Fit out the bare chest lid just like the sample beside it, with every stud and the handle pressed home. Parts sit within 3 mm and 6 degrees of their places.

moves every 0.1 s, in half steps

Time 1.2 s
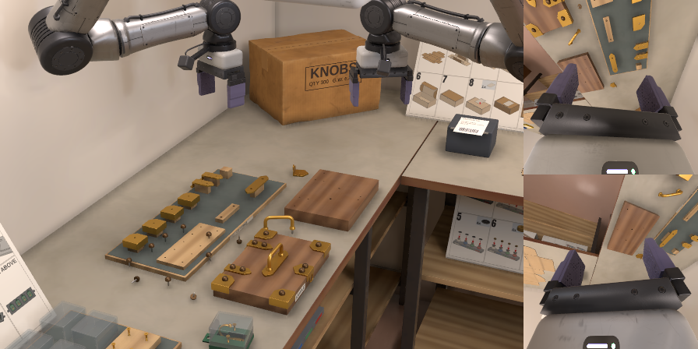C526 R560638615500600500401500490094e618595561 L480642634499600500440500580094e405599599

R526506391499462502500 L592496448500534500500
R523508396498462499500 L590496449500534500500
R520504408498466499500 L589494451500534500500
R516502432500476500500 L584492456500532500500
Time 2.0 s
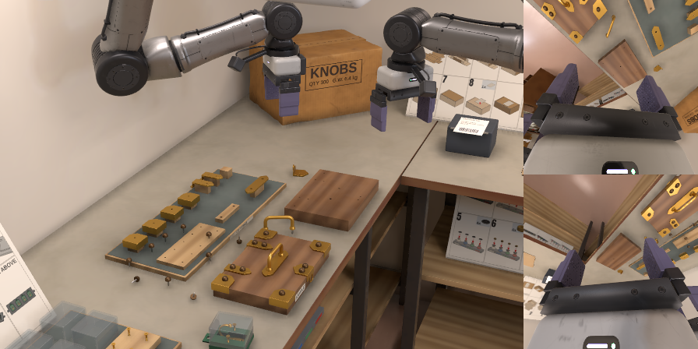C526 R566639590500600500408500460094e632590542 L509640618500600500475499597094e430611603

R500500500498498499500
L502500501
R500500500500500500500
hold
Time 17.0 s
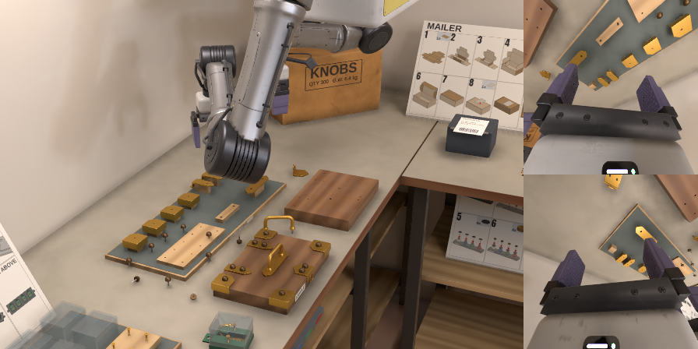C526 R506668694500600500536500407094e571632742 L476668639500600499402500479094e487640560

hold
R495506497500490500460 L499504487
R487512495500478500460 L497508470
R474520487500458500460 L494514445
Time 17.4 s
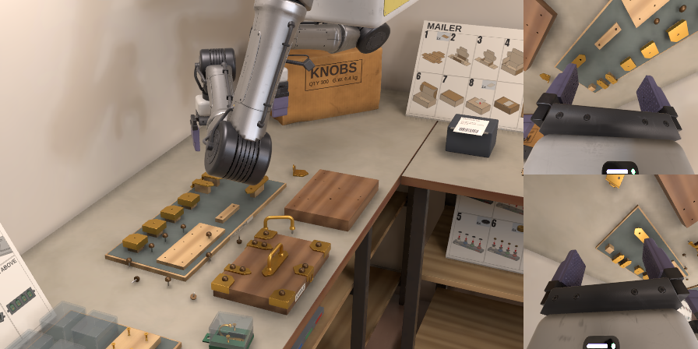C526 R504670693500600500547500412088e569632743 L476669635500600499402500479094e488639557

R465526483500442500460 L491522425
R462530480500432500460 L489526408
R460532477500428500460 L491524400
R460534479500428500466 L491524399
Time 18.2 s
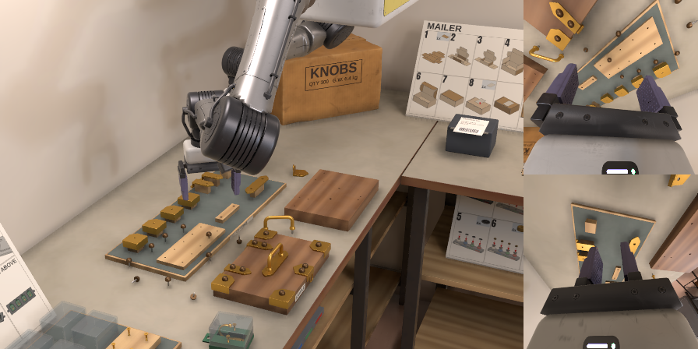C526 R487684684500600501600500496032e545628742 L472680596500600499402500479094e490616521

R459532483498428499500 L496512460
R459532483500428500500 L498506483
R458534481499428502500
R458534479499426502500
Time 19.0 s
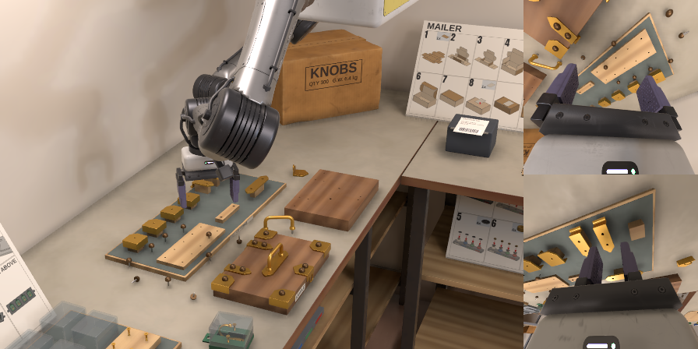C526 R470698676500600500554500584032e522623733 L471681593500600499402500479094e489611517

R484512492500468500500
R492506498
R496502499499496502500
hold
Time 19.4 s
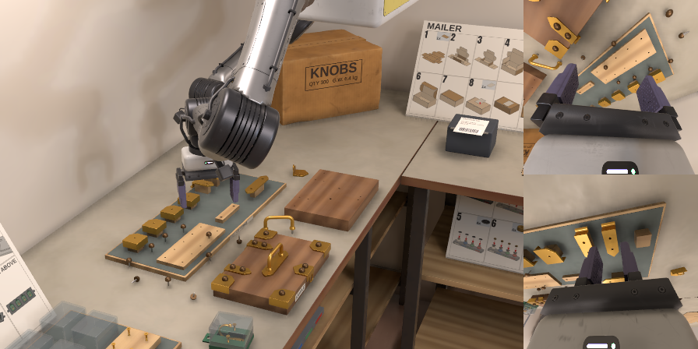C526 R468699676499600500546500589032e519622731 L471681593500600499402500479094e489611517

R499500502500500500500
hold
hold
hold
R500504500
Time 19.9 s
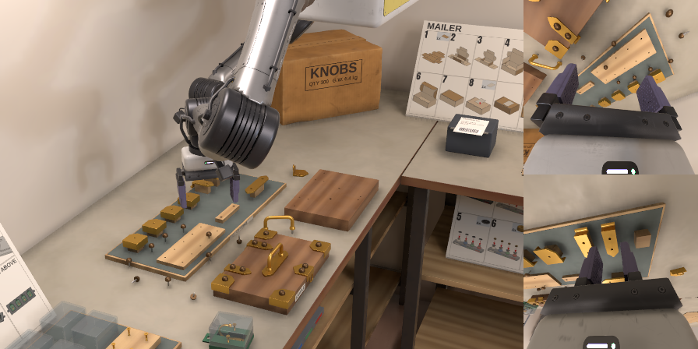C526 R468699676500600500546500589032e519622731 L471681593500600499402500479094e489611517

R498510501
R498520501
R498526501499500498500
R499526502
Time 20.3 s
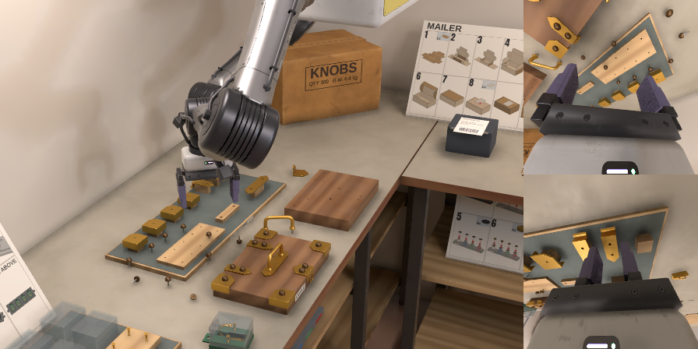C526 R467703676500600500546500589032e519623729 L471681593500600499402500479094e489611517

R498520499500502500500
R500512500
R500506500
hold
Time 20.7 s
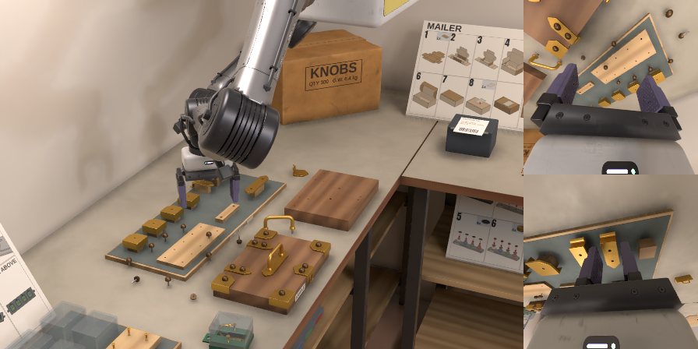C526 R467706676500600500547500588032e519624728 L471681593500600499402500479094e489611517

R500502500
R500502500500500500483
R500500500
hold
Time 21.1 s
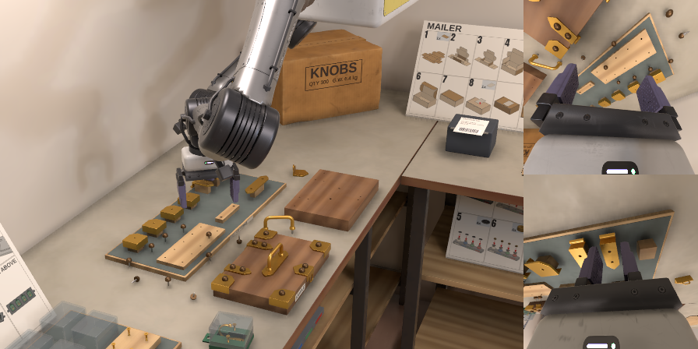C526 R467706676500600500547500588032e519624728 L471681593500600499402500479094e489611517

hold
hold
hold
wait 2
R500494500500500500490
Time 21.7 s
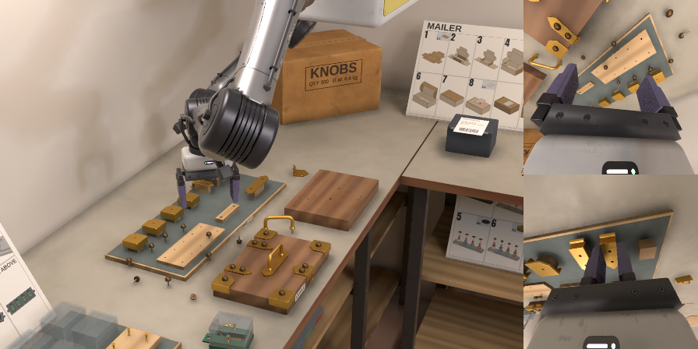C526 R467706676500600500547500588021e519624728 L471681593500600499402500479094e489611517

R502484499
R507470496
R517462492
R540468480500498500500
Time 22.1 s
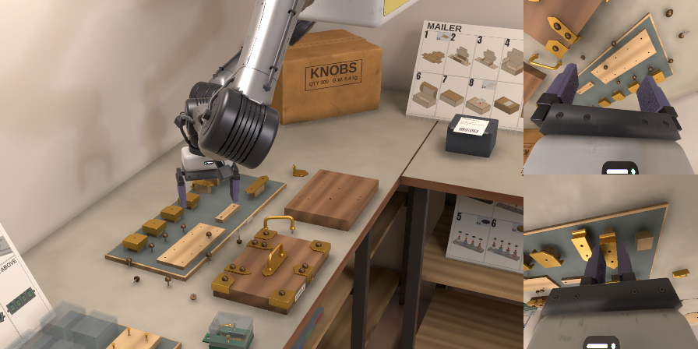C526 R469701675500600500547500588021e520623731 L471681593500600499402500479094e489611517

R564480469
R583490458
R593494454501498498500
R598496451
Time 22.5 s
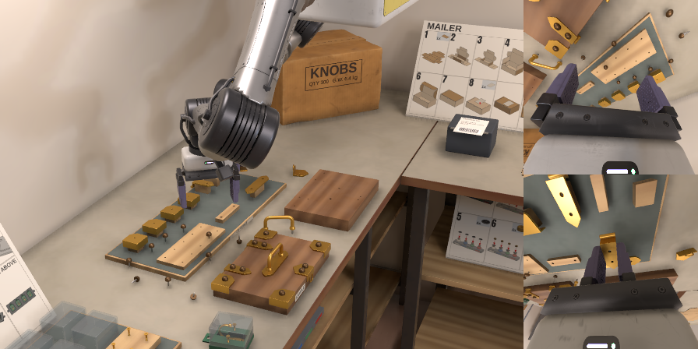C526 R485698667500600500545500589021e526626733 L471681593500600499402500479094e489611517

R597496453500498500500
R599496452500498500500
R598494451500498500500
R594494450500498500500
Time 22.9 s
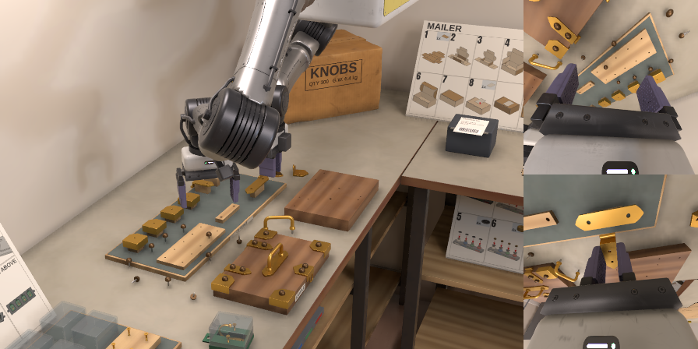C526 R506696657500600500544500590021e535631731 L471681593500600499402500479094e489611517

R588500457500498500500
R569514466
R545528477
R522530487
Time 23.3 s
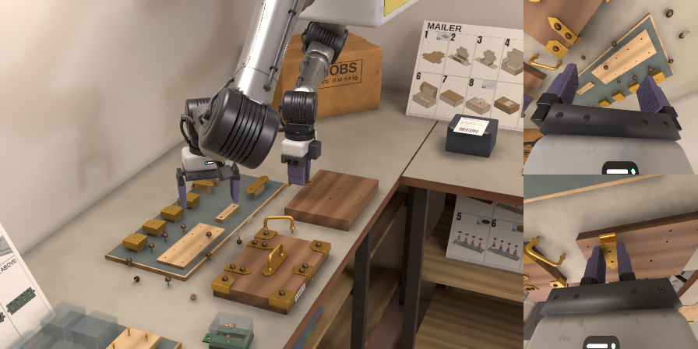C526 R521699649500600500543500590021e541636727 L472681593500600499402500479094e489611517

R508524494498498499500
R500512500
R500504500500500500500
R500500500
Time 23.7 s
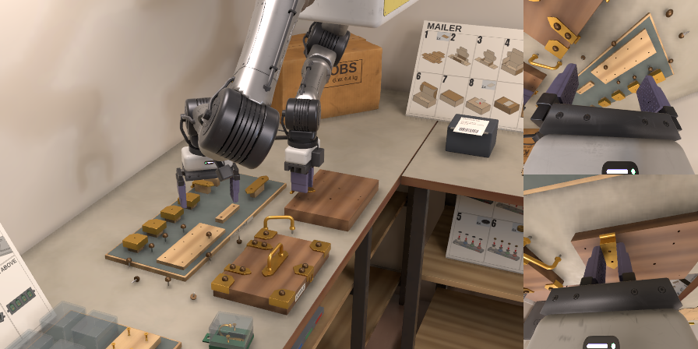C526 R522702649500600500543500590021e542637726 L471681593500600499402500479094e489611517

hold
hold
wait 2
R500504500
R498510499
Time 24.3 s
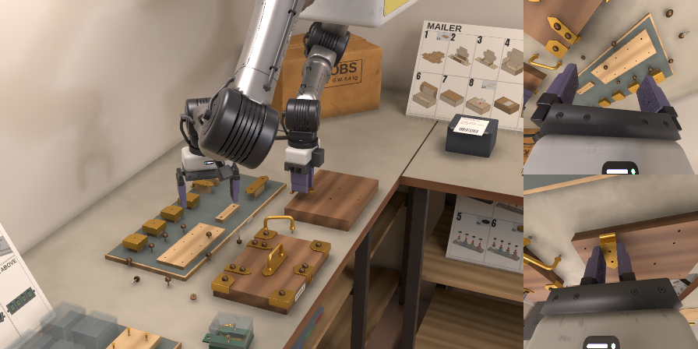C526 R522703649500600500543500590021e542637725 L471681593500600499402500479094e489611517

R499518498
R501520498
R502518499
R502514499
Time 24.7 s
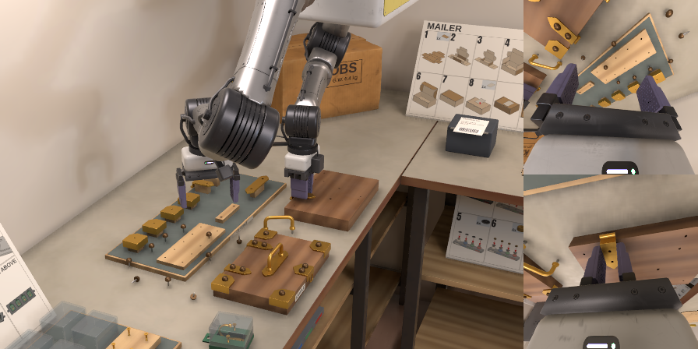C526 R522707648500600500543500590021e542637724 L471681593500600499402500479094e489611517

R501508498
R501504498500498500515
R500502500500498500509
hold
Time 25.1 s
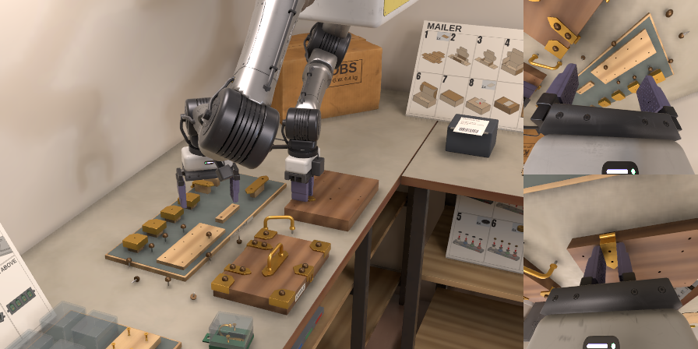C526 R522708648500600500542500591025e542638723 L471681593500600499402500479094e489611517

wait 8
R500500500500500500484
hold
hold
hold
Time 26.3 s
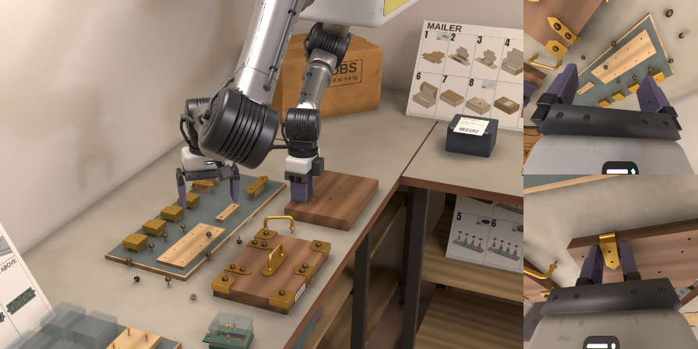C526 R522708648500600500542500591030e542638724 L471681593500600499402500479094e489611517

hold
hold
hold
hold
R500500500500500500490
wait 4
R500498500
hold
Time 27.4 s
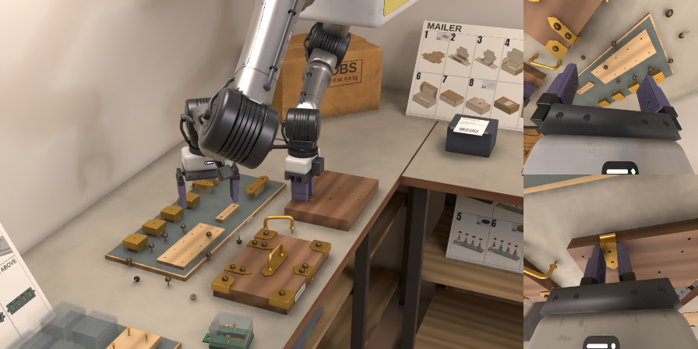C526 R522708648500600500542500591021e542638724 L471681593500600499402500479094e489611517

R500498500499502502500
R501500502499502502515
R501500502500500500509
hold
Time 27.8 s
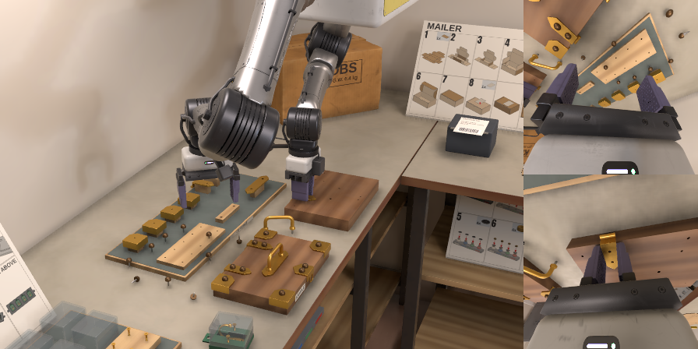C526 R523708648499600500543500590022e543637724 L471681593500600499402500479094e489611517

hold
hold
hold
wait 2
R501494502500502500500 L500508506500498500460
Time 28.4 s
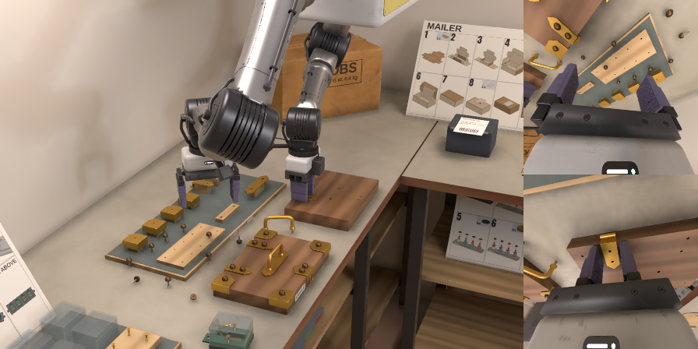C526 R522708648500600500543500590030e543637724 L471681593500600499402500479094e489611517

R504486509500504500500 L500522516500496500460
R510476532500510500500 L498544532500492500460
R518470556500518500500 L497564545500490500500
R526472581500526500500 L497572551502488501460
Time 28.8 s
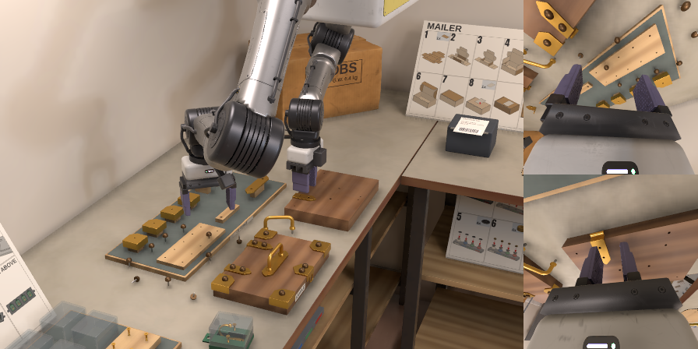C526 R524703654499600500549501587030e546636731 L471690599500600499403500474077e492620524

R533476595500530500500 L496566548502488501460
R535476602500532500500 L497548536500490500460
R533476602500534500500 L496528524500494500467
R532476599500534500500 L497512510
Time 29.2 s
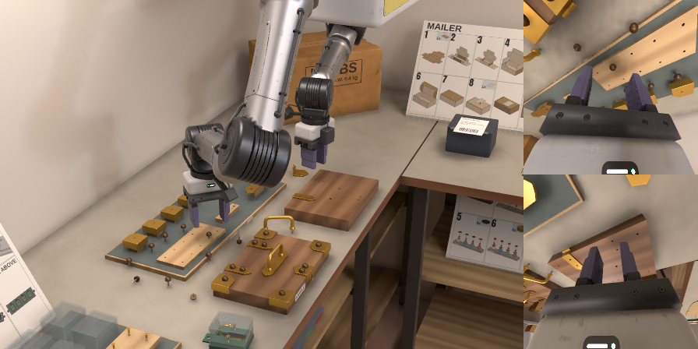C526 R532697676499600500568501573030e560627748 L470701607500600500406500467054e495629533

R534476598501532498500 L498504501
R534478600501532498500
R531482603500534500500
R531482603500534500500
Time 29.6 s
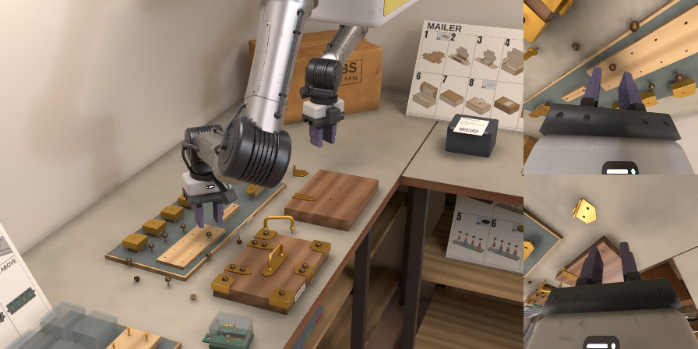C526 R539693697500600500584500554030e576614762 L470701607500600500406500467026e495629534

R533478602500532500500
R535476604500532500500
R535476604500532500500
R535476604502532501500
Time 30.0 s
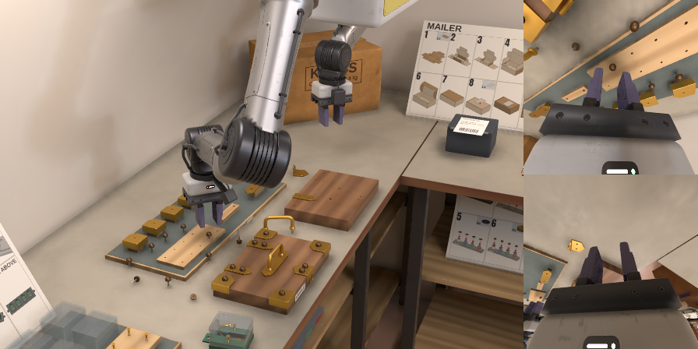C526 R546688719500600500595500532030e590596772 L470701607500600500406500467026e495629534

R533476602500534500500
R532478597501532498500
R528478590500528500500
R522484566500522500500
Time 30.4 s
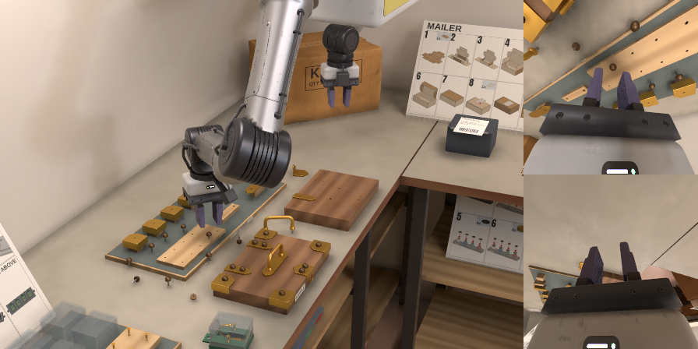C526 R553683740500600500600500510030e600580775 L470701607500600500406500467026e495629534

R514490541500514500500
R506496518500506500500
hold
hold
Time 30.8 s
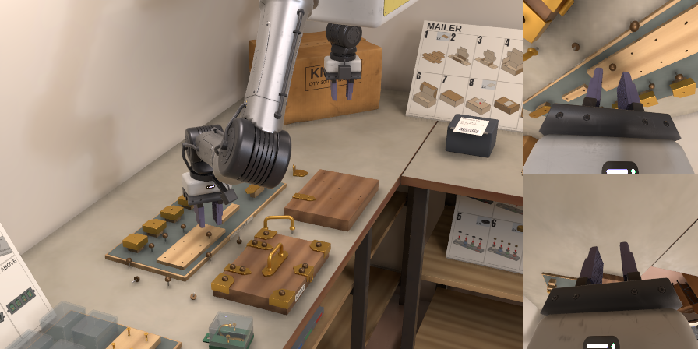C526 R555681746500600500600500503030e603576775 L470701607500600500406500467026e495629534

hold
L498504499
L498512499
L500522500
L500528500
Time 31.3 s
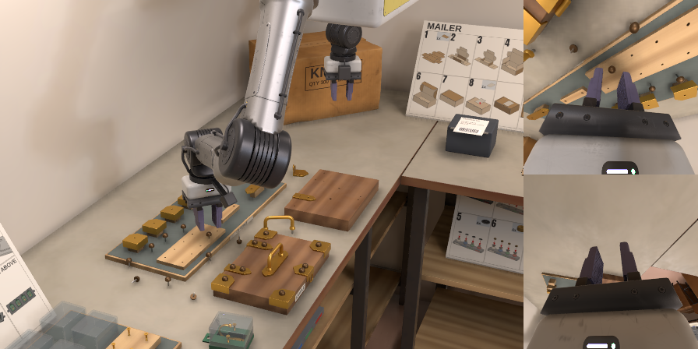C526 R555681745500600500600500503030e603576775 L470704607500600500406500467026e495629534

L498526499
L498520499
L498514499
L500508500
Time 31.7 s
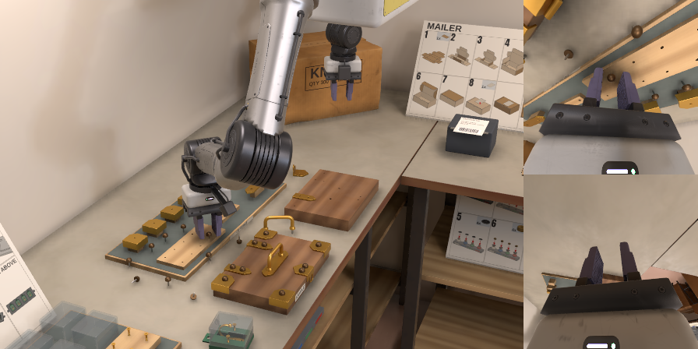C526 R555681745500600500600500503030e603576775 L469708607500600500406500467026e496631536

hold
hold
L500500500500500500481
hold
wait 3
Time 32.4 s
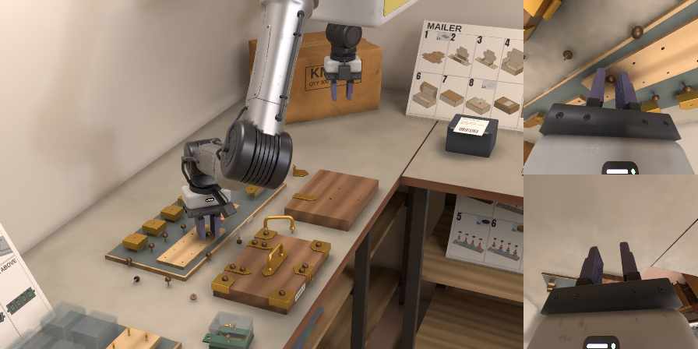C526 R555681745500600500600500503030e603576775 L469709607500600500406500467015e496631536

hold
hold
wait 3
L500492500
L502484501
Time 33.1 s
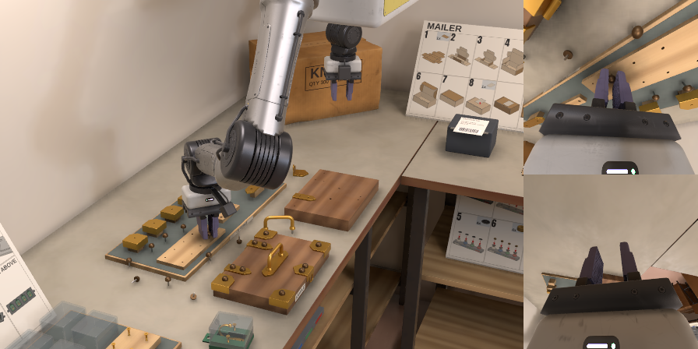C526 R555681746500600500600500503030e603576775 L469708607500600500406500467011e496631536

L509474506
L519470515
L537476532
L554486547
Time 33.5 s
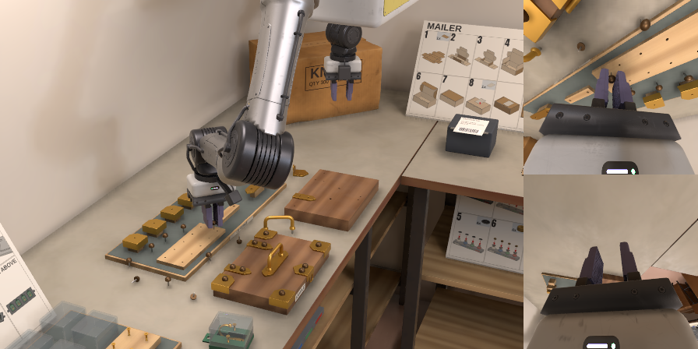C526 R555681745500600500600500503030e603576775 L473703610500600500406500467011e497631536

L569492559
L574494563
L575496567
L573498569
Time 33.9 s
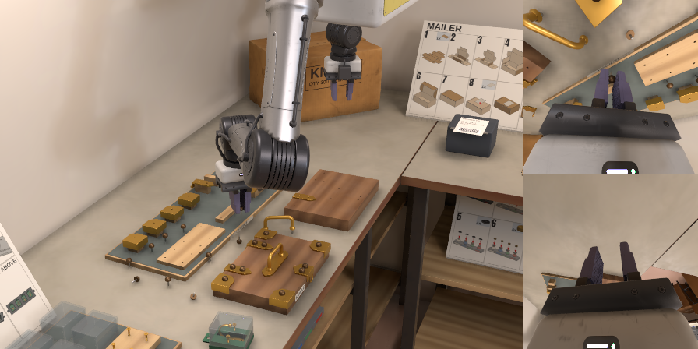C526 R555681745500600500600500503030e603576775 L489701623500600500406500467011e505638545

L575500567
L578500564500498500500
L579500562
L579500560
